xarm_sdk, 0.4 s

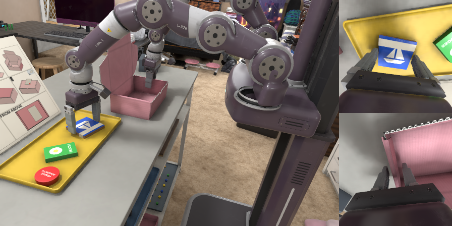R 494 -139 854, 7 0 -100, -2 100 -1, 38. L 587 247 828, 0 0 -100, 27 96 0, 94. Base. Camera 151 875 1283, 20 -86 -47, -96 -28 10
right.set_servo_cartesian([493.6, -138.6, 853.8, -179.7, 4.3, -179.0])
right.set_gripper_position(344)
left.set_servo_cartesian([587.5, 247.2, 827.8, -179.9, -0.2, 164.3])
left.set_gripper_position(847)
base.move(0.0, 0.0, 0.0)

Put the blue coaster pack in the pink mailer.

right.set_servo_cartesian([493.6, -163.0, 914.4, -181.7, 6.2, -174.9])
right.set_gripper_position(271)
left.set_servo_cartesian([587.1, 247.8, 828.1, -180.0, -0.1, 164.3])
base.move(0.1, 0.0, 0.0)
